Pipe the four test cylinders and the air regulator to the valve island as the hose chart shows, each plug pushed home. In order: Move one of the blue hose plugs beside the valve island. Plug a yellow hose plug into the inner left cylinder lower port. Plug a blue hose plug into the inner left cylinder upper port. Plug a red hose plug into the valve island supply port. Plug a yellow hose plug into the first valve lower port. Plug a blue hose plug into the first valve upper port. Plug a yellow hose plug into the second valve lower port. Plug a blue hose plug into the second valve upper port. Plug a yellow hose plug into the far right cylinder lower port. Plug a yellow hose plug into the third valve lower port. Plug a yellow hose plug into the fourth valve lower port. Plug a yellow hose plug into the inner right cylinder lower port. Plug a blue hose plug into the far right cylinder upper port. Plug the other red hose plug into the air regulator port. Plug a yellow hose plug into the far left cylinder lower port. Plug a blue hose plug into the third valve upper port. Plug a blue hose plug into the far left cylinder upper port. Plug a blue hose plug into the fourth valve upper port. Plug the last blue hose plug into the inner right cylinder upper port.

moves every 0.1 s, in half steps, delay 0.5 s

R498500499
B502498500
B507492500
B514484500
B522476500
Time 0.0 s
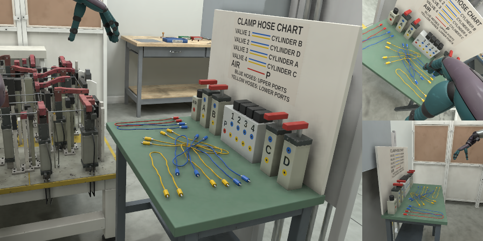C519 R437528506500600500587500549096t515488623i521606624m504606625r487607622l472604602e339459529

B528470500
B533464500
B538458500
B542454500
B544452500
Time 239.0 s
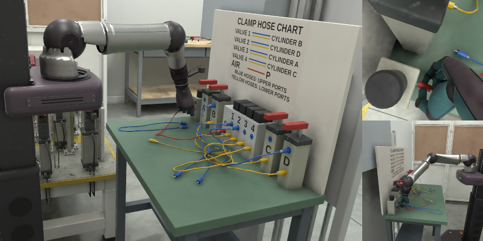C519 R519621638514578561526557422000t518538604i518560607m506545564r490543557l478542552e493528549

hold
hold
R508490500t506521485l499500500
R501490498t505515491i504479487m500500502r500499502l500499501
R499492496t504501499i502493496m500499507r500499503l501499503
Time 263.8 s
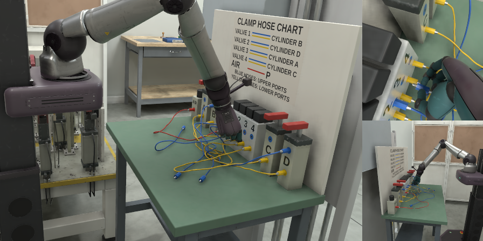C519 R555610540521573565533557425001t518535607i519557609m507545562r490543556l478542550e494495477

R511498505
R509498507
R507496504t502516490i503483488
Rt502519488i504481486
Rt503521486i505478484
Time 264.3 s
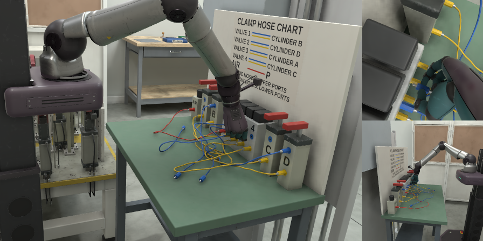C519 R558609541510578562531557424001t518535607i519557609m507545562r490543556l478542550e496500477

Rt504524484i506476481
Rt504526482i506474479
Rt505527480i507474477
R503496503499502502500
R503496503496506507500
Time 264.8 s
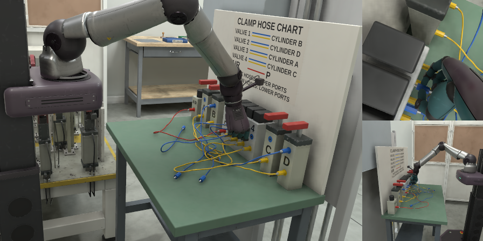C519 R560609542509578562531557424001t517535606i518557609m507545562r490543556l478542550e497501478

R507494506495508509500
R510494507
R514494508499504504500
R518494509
R524494511
R525494513
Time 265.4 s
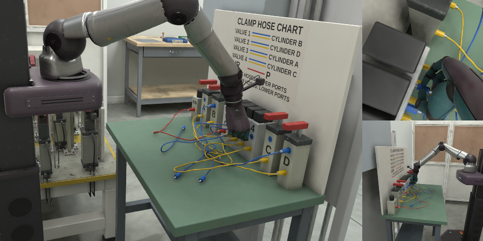C519 R560609542509579561528557423001t517535606i518558609m507545562r490543556l478542550e497502479

R525494513
hold
R518492509
hold
hold
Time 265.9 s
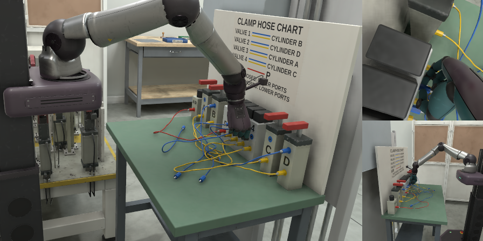C519 R561609543508580560524557421000t515536606i518558609m507545562r490543556l478542550e498503480

R507492504t505520487i505477484
R500492500t502507497i502491496
R498492499t500499500i500501500
Rt500497500i499503500
R497490497t500494501i499505499
R490484491t502491502i499507498m500499505r500498504l501498502
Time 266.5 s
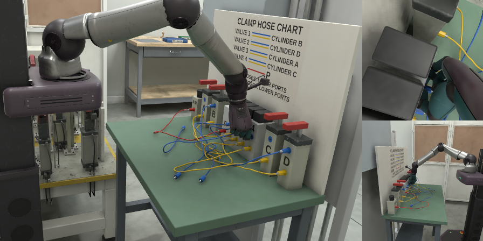C519 R562609543508580560524557421000t514537605i518559609m507545562r490543556l478542550e499504481

R480470474497498497500t503494501m500498507r500499503l500498505
R465458461493494494500t503497500i500502499m500499508r500498507l500499504
R435456463487488488500m500500506r500499504l500499506
R404460479483482481500i500498500m500500505
R388472523475476472500r500500502l501499504
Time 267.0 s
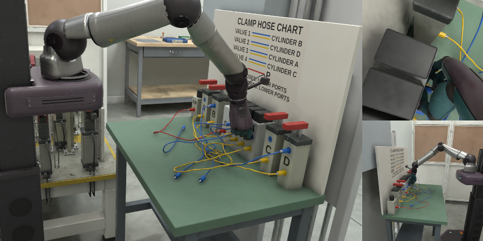C519 R562608543508579560525557422006t514533606i517563609m507545562r490543556l478542550e498502480

R384484565472470467500r500500502
R392492603471466463500r500500502e494450625
R400496620472464459500r500500502e503478632
R405498625476460458500e509500631
R406502628481456457500e509516631
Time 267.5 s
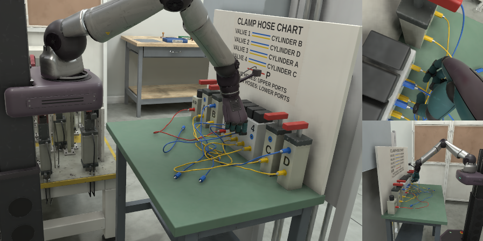C519 R552601538510583555534549420012t517528607i517566608m507543573r490540562l478539558e490487480

R406506628486452461500e509528625
R406510628491450464500e507536618
R408514628495446474500e505540603
R411524625499442483500
R418544614500440492500
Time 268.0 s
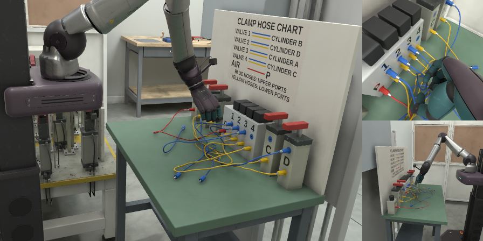C519 R531600558521588542563520425011t517528607i517566608m507543574r490540565l479539560e491481505

R429564597501442496500
R451578565501452498500
R471580536500464500500
R489566511500476500500
R496546501
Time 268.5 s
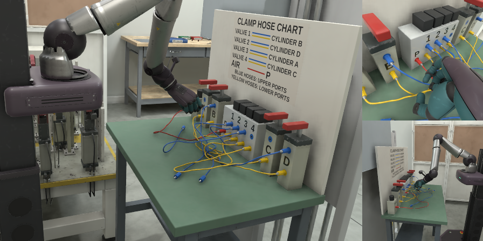C519 R514603585523586545588501453011t517528607i517566608m507543574r490540566l479539560e492489526

hold
hold
R499502498
hold
hold
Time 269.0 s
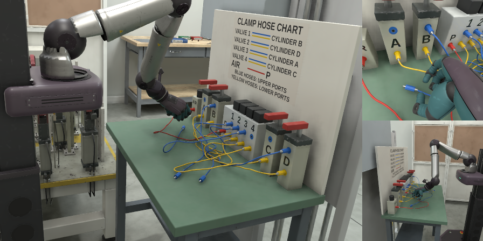C519 R505618596510586550598500480011t517528607i517566608m507543574r490540566l479539560e495501532

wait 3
R501498496
hold
hold
R503500503
R505504512
R510510524
R512518530500498500500
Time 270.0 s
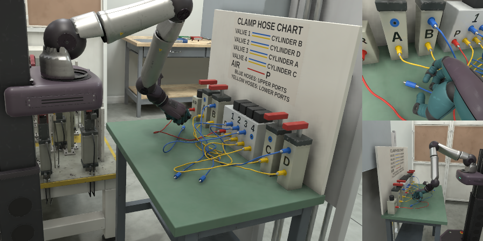C519 R505620596510586550598500481011t517528607i517566608m507543574r490540566l479539560e496503532

R510528525e507534510
R508536517e510540507
R514536510e509540507
R523532508e507532506
R526528509e505528505
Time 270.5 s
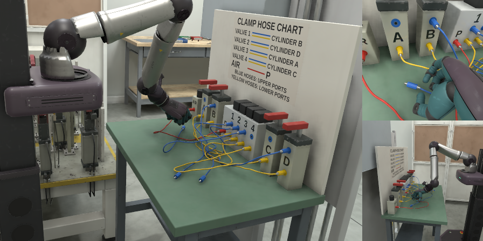C519 R507621598510586550598500481011t517528607i517566608m507543574r490540566l479539560e496504534

R523528508502498501500e505528504
R515524506
R508518502
R502510499500500500500
R501504498
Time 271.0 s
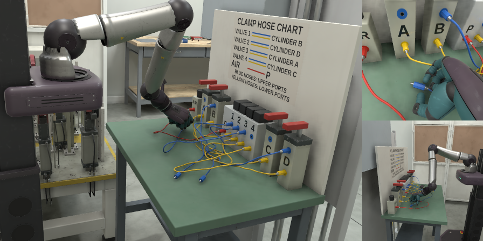C519 R509627602509586550598500482011t517528607i517566608m507543574r490540566l479539560e497510536

hold
hold
hold
Rt501505500i501495500
hold
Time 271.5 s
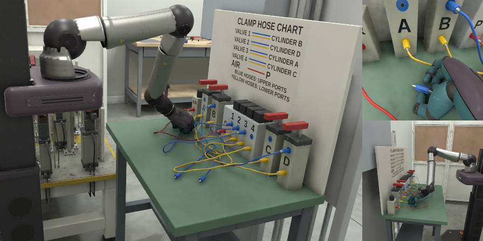C519 R512632603509586550598500483011t517528607i517566608m507543574r490540566l479539560e498515536

Rt500504500i500495500
Rt500502500i501495500
Ri501495500
Rt500499499i500498499
Rt501512493i502488492m500500499r500500499l500501499
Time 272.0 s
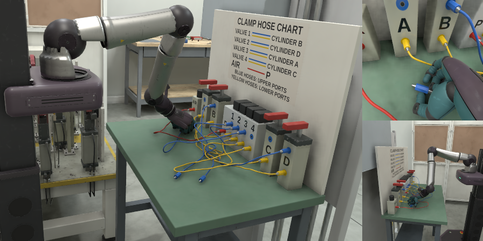C519 R512632603509586550598500482010t517529607i518565608m507543574r490540566l479539560e498515537

Rt503523486i505479485m500500497r500500497l500500497
R497498497t504527482i506476481l501500497
R493496496i506476482m500500497r500500497l501500497
R485488494t504526482m500500497r500500497l501501497
R480470490500506500500t504526482i506475481m500500497
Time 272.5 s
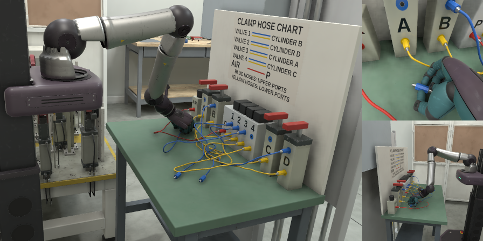C519 R512632603509586550598500482004t518532607i519558608m507543574r490540566l479539560e498515536

R476450489500514500500t504526481i506474480m500500497r500500497l500500498
R477428492500530500500t504526481m500500497l500500498
R483416493501544502500m500500497r500501497l500500498
R489410495505560512500
R493412496511570526500m500501498r499501498l500501499e491450481
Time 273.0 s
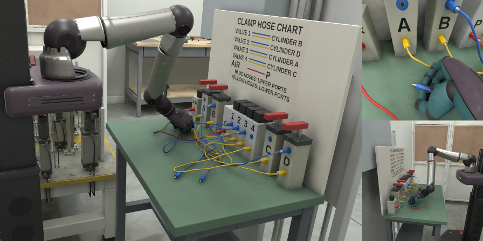C519 R511631603509586550598500482000t518535606i518557608m507543569r491540561l479540555e497513537

R497412497522570539500e504454447
R503414497532564550500
R511414499543556555500m500501499r500502499l500501499
R523420500551552556500
R541438501560548554500
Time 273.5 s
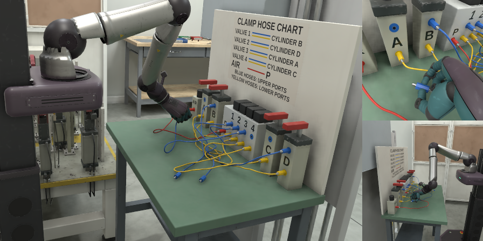C519 R508618602518586548592502462000t518536606i518558608m507543565r491541557l479540552e494504538

R558458508563544551500
R562490523560538544500
R558514539554532536500e534578437
R545528548543524524500
R533530546531516517500
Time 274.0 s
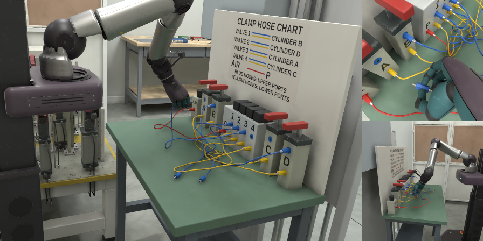C519 R510600602514578562557545431001t518536606i518558608m507545563r490543556l478541551e497495517

R521524535
R513516522
R505508512
R501504504
hold
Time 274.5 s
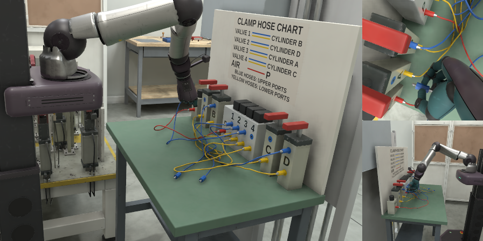C519 R521599609514553583525580445001t518536606i518558608m507545563r490543556l478541551e503508506

hold
hold
hold
hold
hold
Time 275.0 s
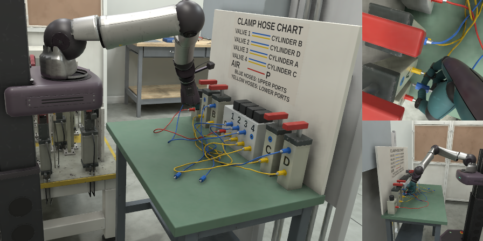C519 R523602614514550586522583448001t518536606i518558608m507545563r490543556l478541551e504511507

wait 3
R508498502499500502500
R516496509499500504500
R520496510
R518496509
R515498506
R513498506
R511498505
R509496505
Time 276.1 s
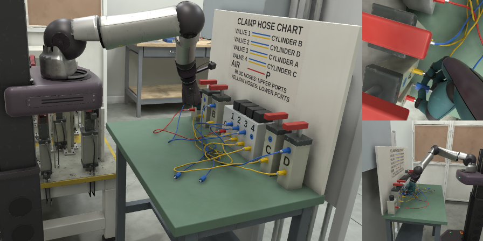C519 R525602615514550586521583448001t518536606i518558608m507545563r490543556l478541551e504512507

R508496502t504526481i507473479
hold
hold
hold
R504496499510500509500
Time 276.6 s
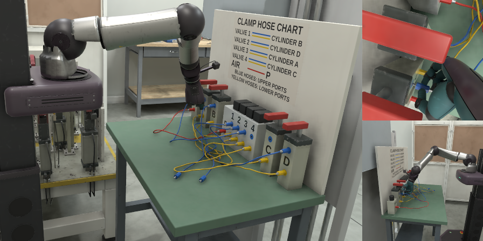C519 R528601616513550585520583448001t518536606i518558608m507545563r490543556l478541551e504513509

R504496499519502516500
R504496499527504524500
R506496500528504525500
R512496501
R516494502512502510500
R521494506
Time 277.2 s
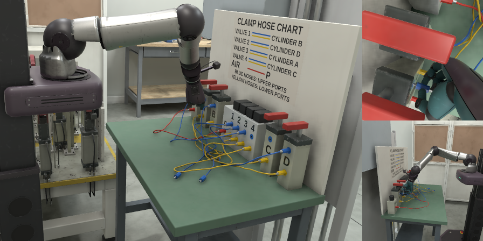C519 R528601616513550586520584449001t517536606i518558608m507545563r490543556l478541551e504514508

R525494507
R528492510
R530492511
R525492509
hold
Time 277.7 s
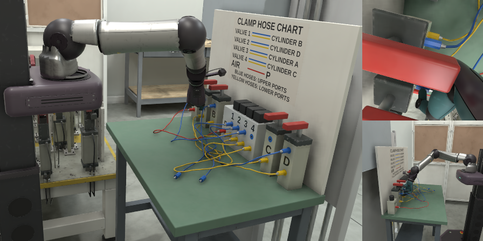C519 R529601617508538592506592461000t516536606i518558608m507545563r490543556l478541551e506522500

hold
hold
R510494501t508524483i507472479
R503494497t507518490i505478485m500499502r500499502l500499501
R501494496t505504498i501493495m500500506r500499504l501498506
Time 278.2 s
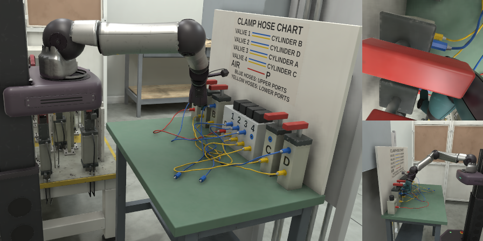C519 R531601618508538592506592462000t514537605i518559609m507545563r490543556l478541551e506524501

Rt504493501i499505499m500497509r500497507l501498505
R498490493t504491501i499507499m500499508r500498507
R490490485t502490502i499507500m499500505r500499505l500500502
R474488468r500500502
R456484450t501496501i500501500r500500502l500500502
R431478433t500501500i500499500m500500501l500500502
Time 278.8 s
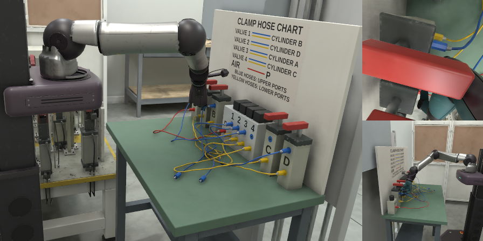C519 R531601617509537592506592462000t515536605i518559608m507544567r490542559l479540554e506523500

R412474420
R416482400493504496500l500500501e476432437
R430492385481510493500e472424444
R455502379464520488500
R473510380448530486500
